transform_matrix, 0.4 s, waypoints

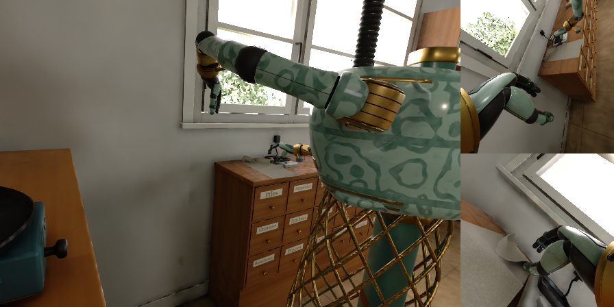R 251 -577 806, 63 -27 -73, 67 -29 68, 34, tips 13 16 105, 18 63 105, 4 63 105. L 432 -104 1035, 0 1 -100, -9 100 1, 46, tips 13 -9 105, 17 -69 105, 3 -69 105. Camera 217 682 1088, 19 -96 -22, -98 -21 7
right matrix: 0.393 0.674 0.626 0.251 0.920 -0.286 -0.269 -0.577 -0.003 0.681 -0.732 0.806; gripper: 0.034; thumb: 0.013 0.016 0.105; index: 0.018 0.063 0.105; middle: 0.004 0.063 0.105
left matrix: -0.996 -0.088 -0.001 0.432 -0.088 0.996 0.007 -0.104 0.001 0.007 -1.000 1.035; gripper: 0.046; thumb: 0.013 -0.009 0.105; index: 0.017 -0.069 0.105; middle: 0.003 -0.069 0.105

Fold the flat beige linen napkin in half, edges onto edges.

right matrix: 0.388 0.676 0.627 0.270 0.922 -0.289 -0.259 -0.578 0.006 0.678 -0.735 0.791
left matrix: -0.996 -0.088 -0.001 0.432 -0.088 0.996 0.006 -0.104 0.001 0.007 -1.000 1.035; thumb: 0.013 -0.010 0.105; index: 0.017 -0.068 0.105; middle: 0.003 -0.069 0.106
